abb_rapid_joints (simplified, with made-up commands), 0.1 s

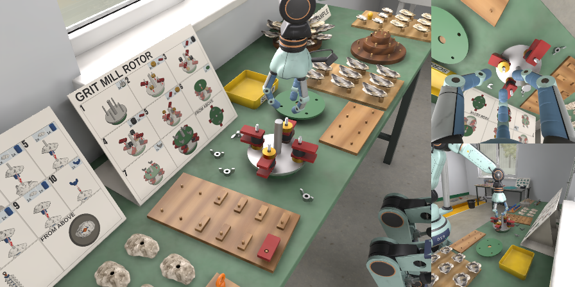R joints -20 17 99 -5 54 -64, 442 163 893, 0 0 -100, 6 100 0, 41, tips 0 -32 146, 23 13 146, -23 14 146. Torso joints 155. Base. Camera 200 930 1441, 39 -66 -65, -88 -47 -6
MoveAbsJ [-20.3,16.5,98.9,-5.1,53.9,-63.9], v10, fine, tool0;
g_MoveTo 41.0;
Set_thumb [0.0,-31.8,146.1];
Set_index [23.3,13.5,145.8];
Set_middle [-23.1,13.5,145.9];
Set_torso [155.0];
Set_base [0.0,0.0,0.0];

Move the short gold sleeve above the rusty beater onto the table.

MoveAbsJ [-20.5,16.7,99.0,-5.1,53.6,-65.7], v30, fine, tool0;
g_MoveTo 45.9;
Set_thumb [0.0,-31.4,146.9];
Set_index [26.4,15.7,146.8];
Set_middle [-26.6,15.8,146.9];
Set_base [-0.1,0.2,0.0];
